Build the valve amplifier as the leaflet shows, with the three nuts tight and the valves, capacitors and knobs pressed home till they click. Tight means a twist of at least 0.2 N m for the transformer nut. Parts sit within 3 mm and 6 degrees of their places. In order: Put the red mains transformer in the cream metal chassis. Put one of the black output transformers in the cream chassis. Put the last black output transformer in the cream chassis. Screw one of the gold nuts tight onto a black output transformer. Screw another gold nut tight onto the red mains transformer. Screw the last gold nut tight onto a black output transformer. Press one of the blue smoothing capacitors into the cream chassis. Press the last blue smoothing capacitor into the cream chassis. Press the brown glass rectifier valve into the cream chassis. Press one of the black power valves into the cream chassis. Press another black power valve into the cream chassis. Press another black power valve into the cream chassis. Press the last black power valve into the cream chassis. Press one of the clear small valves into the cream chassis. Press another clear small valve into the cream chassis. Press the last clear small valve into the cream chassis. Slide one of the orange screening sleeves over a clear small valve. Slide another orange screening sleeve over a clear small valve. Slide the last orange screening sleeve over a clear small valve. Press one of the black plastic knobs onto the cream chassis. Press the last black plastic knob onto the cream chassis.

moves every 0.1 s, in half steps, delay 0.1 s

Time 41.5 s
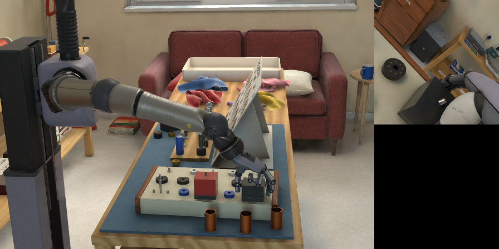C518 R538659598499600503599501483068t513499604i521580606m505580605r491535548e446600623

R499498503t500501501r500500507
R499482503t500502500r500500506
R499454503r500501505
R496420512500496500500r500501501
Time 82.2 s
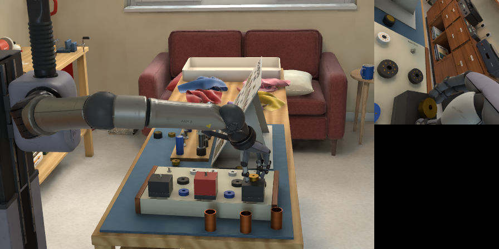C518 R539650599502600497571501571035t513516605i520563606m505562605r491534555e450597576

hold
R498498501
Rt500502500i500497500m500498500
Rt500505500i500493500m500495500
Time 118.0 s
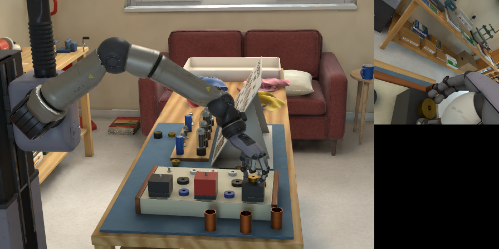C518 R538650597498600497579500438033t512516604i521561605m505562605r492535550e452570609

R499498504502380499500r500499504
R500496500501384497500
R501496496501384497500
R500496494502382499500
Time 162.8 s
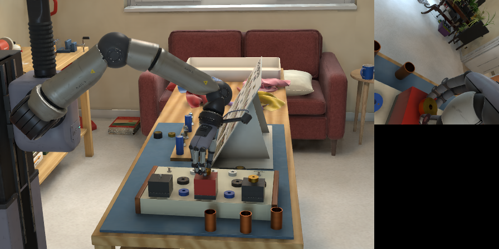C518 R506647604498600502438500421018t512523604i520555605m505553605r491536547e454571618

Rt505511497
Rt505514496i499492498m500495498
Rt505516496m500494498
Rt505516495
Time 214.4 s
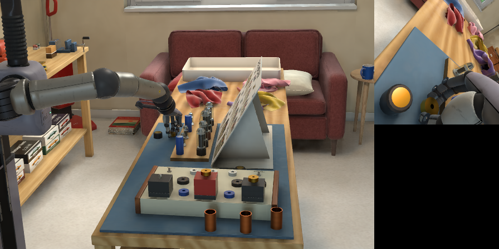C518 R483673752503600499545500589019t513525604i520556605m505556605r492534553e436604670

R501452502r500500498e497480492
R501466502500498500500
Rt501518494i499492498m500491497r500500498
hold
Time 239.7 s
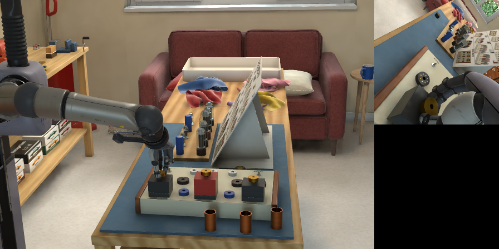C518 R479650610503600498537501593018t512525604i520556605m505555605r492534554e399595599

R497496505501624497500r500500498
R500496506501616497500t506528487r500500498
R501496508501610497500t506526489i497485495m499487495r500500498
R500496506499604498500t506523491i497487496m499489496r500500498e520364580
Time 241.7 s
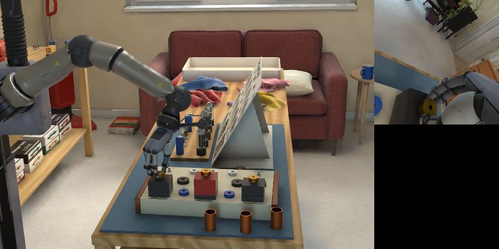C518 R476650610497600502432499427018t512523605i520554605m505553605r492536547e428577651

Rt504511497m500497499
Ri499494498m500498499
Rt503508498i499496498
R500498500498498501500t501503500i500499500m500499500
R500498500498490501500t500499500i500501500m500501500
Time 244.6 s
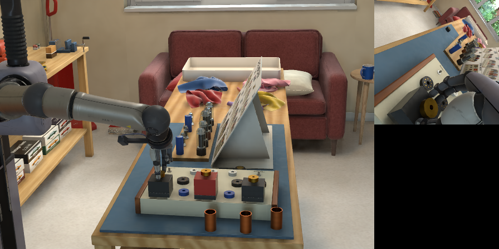C518 R478650610503600500503500600034t513516605i520563605m505563605r492534555e407596603

hold
hold
hold
Rt500506500i500495500m500495500
R498500501
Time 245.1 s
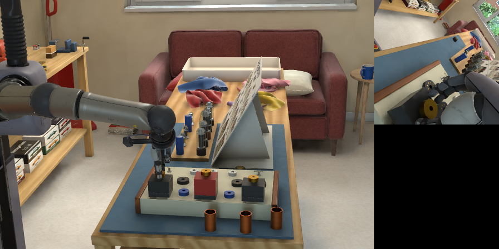C518 R478650610503600501496499600034t513516605i520563605m505563605r492534555e411597606

R498500501500502500500t500506500i500494500m500495500
R498500501500510500500t500505500i500494500m500495500
R498498501500546500500t500505498i500498499m500498499
R498498501497588499500t501516495i499494498m500494497r500500499
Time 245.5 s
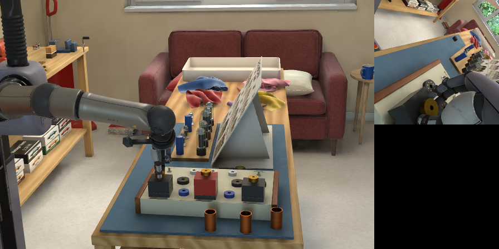C518 R478650610503600501497499600022t513522605i520556606m505557605r492534555e411597606

R496498501499618498500t503527489i498488496m500489495r500500497
R497498503499630498500t504530486i498484494m500486493e386480447
R497498505501632497500t505530486i498482494m499485494
R500496506501630497500t505530486i497481493m499484493r500500498
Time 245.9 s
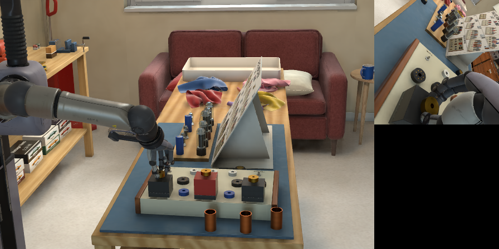C518 R478651609503600497554501584018t512526603i520557605m505556604r492534553e395593597

R501496508501622496500r500500498
R503498508501612497500t506527488i497484495m500487495r500500498
R502498506501606497500t505525490i498486496m500489496r500500498
R501498504501600497500t505523492i499489497m501491497r500500498
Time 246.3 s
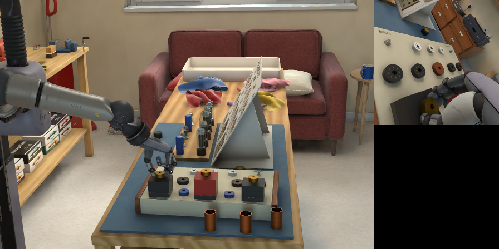C518 R478651609501600496597500526017t511525604i519555605m504554604r492534550e385582598

R501496502499596498500t505520493i499490497m501493497r500501498
R501496502500598500500t505517495i499492498m501494498e602398711
R501496502498604501500t505514496i499493498m500495498e599444709
R501496502497614499500t505513496r500501499
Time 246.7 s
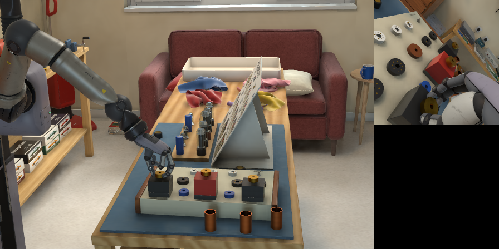C518 R478650608499600497595500468018t511525604i520556605m505555605r492534548e398558625

R503496501497622499500t504513496e572512640
R503496501497630499500t503514496i498491497
R503498501497632499500t502518494i498490497m500494498r500501499e558544561
R501498504498634501500t503521493
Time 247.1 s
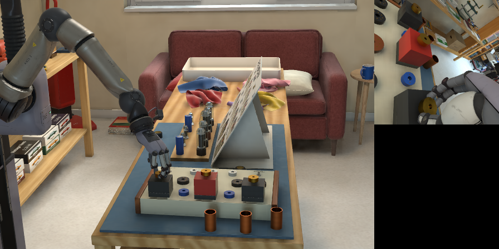C518 R477650608497600498552499414019t514523604i520555605m505554604r492535547e411558652

R501498504498634501500t503522492
R501498502500634500500
R501498502500634500500t504521493e563584479
R501498502500620500500t504520493
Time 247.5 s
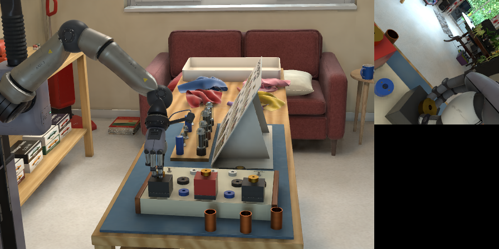C518 R476650609497600499474499403018t512523604i519554605m505553604r492536546e422568657

R499498503501580502500
R498498501t505518494i499493497m500496498
Ri499493498
hold
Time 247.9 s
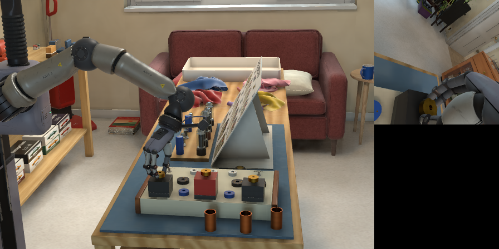C518 R476650610497600501428498430018t511523604i519555605m505554605r492536546e429579653

Rt505521493i499491497m500495498
Rt503514496i499494498m500496499
Rt501503500i500499500m500499500
R500498500500484500500t500499500i500501500m500501500
R500498500500444500500t500498500i500503500m500503500
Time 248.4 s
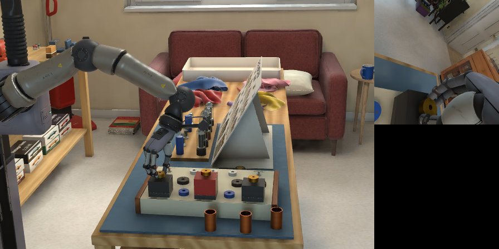C518 R476650610497600501428498431020t512522605i519555605m505554605r492536546e429579652

R501498502500404500500t501498499i500504500m500504500
R497498503501378502500t501496499i500506500m500506500r500500501e444418523
R497498503501370502500t501495499m500505500r500499504
R497498505501366502500t501496500r500498506
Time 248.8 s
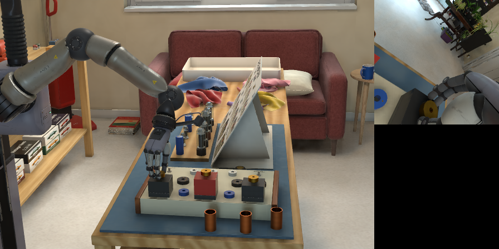C518 R477650608497600499465498406028t512518604i519559605m505558605r492536547e423570656

R497498505501366502500t500499500m500502500r500498506
R497498505500366500500t500501501r500499504e439450457
R497500505502370499500r500500503
R499500504502374499500r500500502
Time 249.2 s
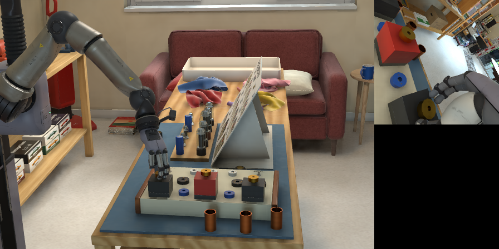C518 R477650608496600496543498410034t513515604i519562605m505562605r492534553e413559654

R499500503503380501500
R501500502500388500500e407530303
R503498501502396499500e398574289
R503498501501400497500
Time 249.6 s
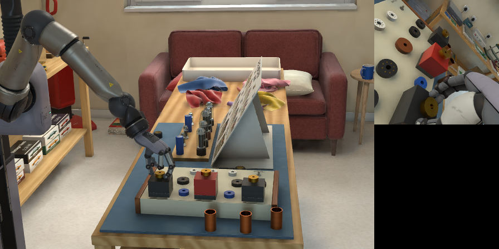C518 R478650609498600496593500462033t513516605i519562605m505562605r492534555e400557630

R501498502500396500500
R498496501500392500500
R496498495500386500500
R496498495502380499500
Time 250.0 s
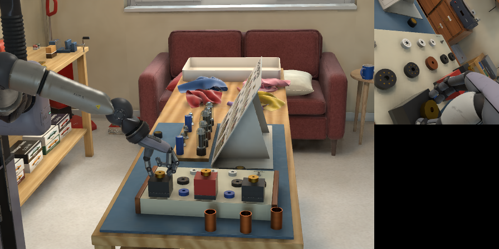C518 R479650610501600496597500522033t513516605i519562605m505562605r492534555e386580599

R497498499502372499500
R499498503502368499500
R499498504502366499500
R500498506502366499500
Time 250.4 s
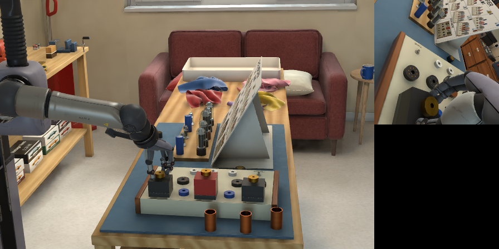C518 R478650609502600497557501582033t513516605i519562605m505562605r492534555e394593597

R500498506502398499500
R500498506502440499500
hold
hold
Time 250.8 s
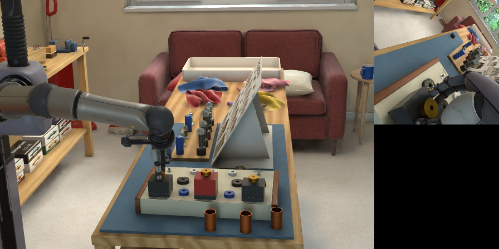C518 R478650610503600501498499600033t513516605i519562605m505562605r492534555e410597605

hold
R499498503498502501500t500503500m500499501
Rt500506500i500496501m500496501
R498496501
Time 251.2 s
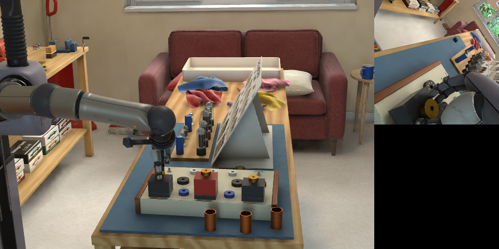C518 R478650610503600501495499600033t513517605i519562605m505562605r492534555e411597606

R500496500499510498500t500506500i500495500m500494500
R500498500499548498500t500501500i500496500m500496500
R498498501499588498500t501509497i500495498m500496498r500500499
R496498501500618500500t502519493i499491497m500493496r500500497
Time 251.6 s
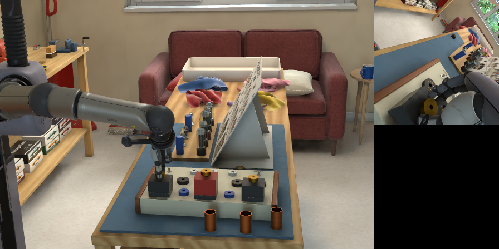C518 R479650610504600500504500600023t513522605i520557606m505557606r492534555e409596604

R497496503499630498500t503526490i498487496m499489495e386480447
R499496504501632497500t504527488i498485495m499486494
R500494506501630496500t505530486i498482494m499484493r500500498
R502496506501622496500r500500498
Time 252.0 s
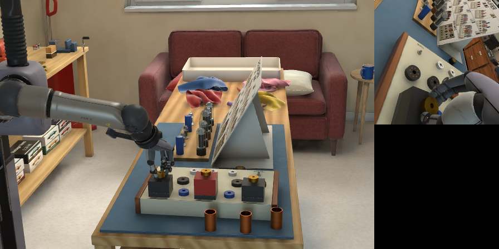C518 R478651609502600496569501572018t512526604i520557605m504556605r492534552e391592596

R503496508501614496500t504530486i497481494r500500498
R502496506501606497500t504528487i497483494m501488495r500500498
R501496504501598497500t504526489i498486495m501490496r500500498
R501496502499594498500t504522492i499489497m501492497r500500498
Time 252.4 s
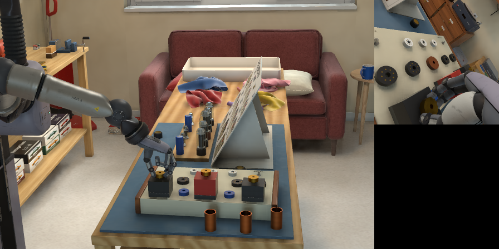C518 R478651609501600495599500510017t511525604i519555605m504554604r492534550e387576602

R501496502499594498500t504519493i499491497m500493497r500501498
R501496502499602498500t505517495i498492498m500494498
R503496503499612498500t504514496i498492498m500495498e587486686
R503496501497622499500r500501499
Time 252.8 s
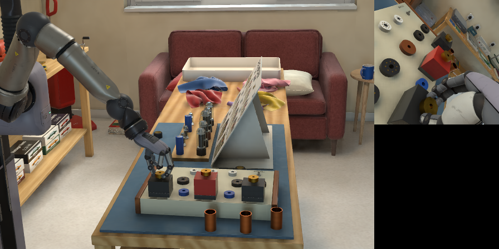C518 R477650608499600496589499455018t512525604i520556605m505555605r492535548e402556635

R503496501497628499500t503514496
R503496501497632499500m500496499e561544568
R503498503498634501500t503516495i499493498
R503498503500634500500
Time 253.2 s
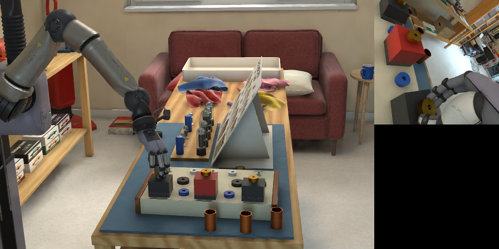C518 R477650608498600497536498407019t513522605i520554605m505553604r492536547e414559656

R501498504500634500500
R501500504500634500500t504517495i499496498m500499499
R501500504500624500500e555588463
R501500504501584502500
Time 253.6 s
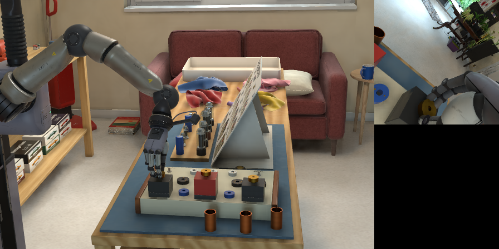C518 R476650609497600499458498409019t511522605i519554605m505553605r492536547e425571658

R499498503501542502500t506521493i499492498m500495498
Rt507526490i499489497m500492497
Rt507529488i499488496m499490496
Rt507528489
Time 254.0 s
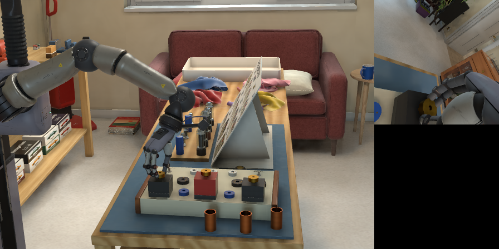C518 R477650610497600500428498431019t511523604i519555605m505554604r492536547e429579653

Rt505520494i499491498m500494498
R500498500t501506499i500498500m501499500
R500498500502488499500t500499500i500501500m501501500
R500500500503448501500t500498500i500503500m500503500
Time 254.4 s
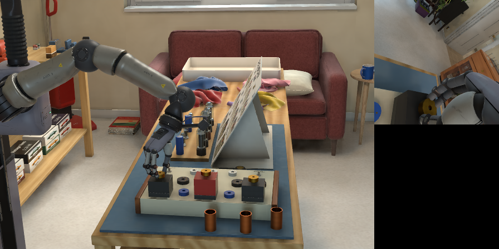C518 R476650610497600500428498431019t511522605i520555605m505554605r492536547e429579653

R499500503503408501500t501498500i500504500m500504500
R497500505501378502500t501497499i500505500m500505500
R497498505501370502500t501496499i500505500m500505500r500499504e441420518
R497498505501366502500t501497499r500498505
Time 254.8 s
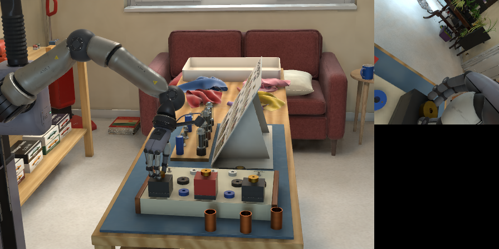C518 R477650608497600499463498407028t511518605i520558605m505558605r492536547e424571657

R499500504501366502500t501499500m500502500r500498506
R499500504500366500500r500499505
R500500506500368500500
R498498507502374499500
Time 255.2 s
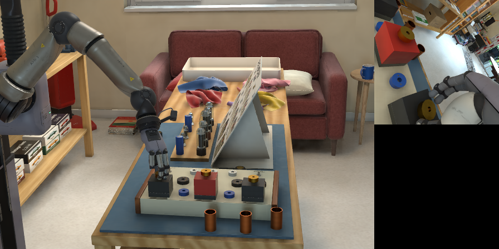C518 R477650608496600496541498409034t512516604i520562605m505562605r492533553e414559656

R497500505502380499500
R499500503502388499500m500501500r500500501
R500500500500396500500e394566276
R502498499500400500500e398610287
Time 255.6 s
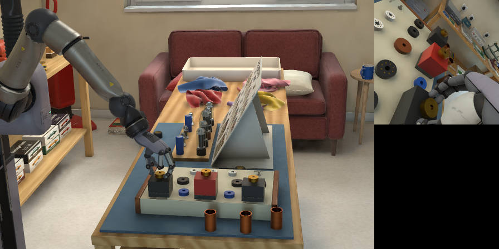C518 R478651609499600496592500461034t512516604i520562605m505562605r492533555e402556633

R502498499500400500500
R501496502502398499500
R499496498502394499500
R497496497502386499500
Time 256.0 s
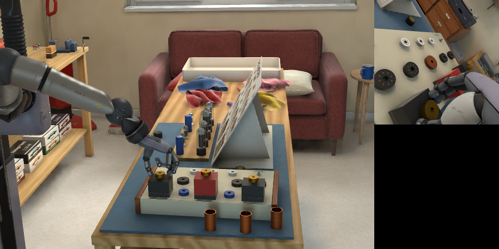C518 R479651610501600495598500519034t512516604i520562605m505563605r492533556e387578600

R497498497500376500500
R498498501500370500500
R501498504502366499500
R502498506502366499500
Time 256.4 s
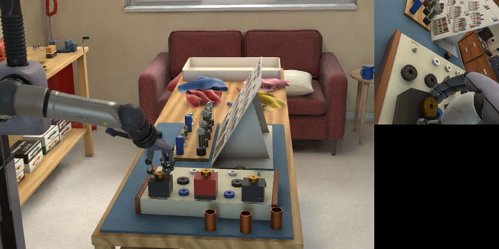C518 R478650609502600497562501578034t512516604i520562605m505563605r492533556e393592596

R500498506502386499500
R500498506502428499500
hold
hold
